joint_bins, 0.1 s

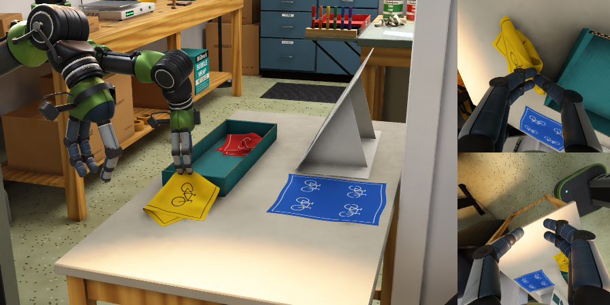R joints 5 -6 121 -12 -77 -163, 469 -275 246, 0 0 -100, -92 39 0, 31, tips 0 -25 145, 12 23 147, -12 24 147. L joints -8 -7 96 -21 -90 -70, 433 169 81, 16 -32 -94, -15 93 -34, 0, tips 0 8 145, 12 -4 146, -12 -4 146. Torso joints 795. Base. Camera 1006 -1127 621, -32 89 -34, 94 33 -1

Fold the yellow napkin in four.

128 128 128 128 128 128 64 128 128 128 128 128 128 128 128 128 127 128 127 127 128 129 0 128 128 128 128 128 128 128 128 128 128 128 128 128
